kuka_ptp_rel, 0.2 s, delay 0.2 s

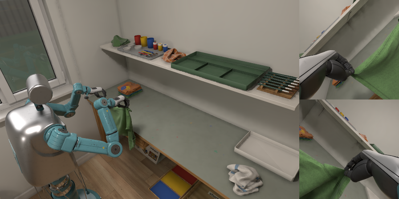R joints 58 26 -24 130 20 -102 34, 546 -181 1112, 46 4 -89, 89 6 46, 0, tips 16 45 122, 21 57 125, 3 53 123. L joints 55 16 -29 125 12 -104 33, 546 128 1060, 35 -3 -94, -93 8 -35, 0, tips 13 -51 120, 22 -50 123, 5 -57 125. Torso joints 274. Base. Camera -71 -1203 1875, 54 66 -52, 73 -67 -9

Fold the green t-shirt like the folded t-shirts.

R: PTP_REL {A1 -0.12, A2 0.13, A3 0.18, A4 0.07, A5 0.13, A6 0.08, A7 -0.03}
L: PTP_REL {A1 0.09, A2 -0.11, A3 -0.15, A4 -0.02, A5 -0.12, A6 -0.10, A7 0.05}
SET_base({forward 14.3, left 1.2, turn_left 0.01})
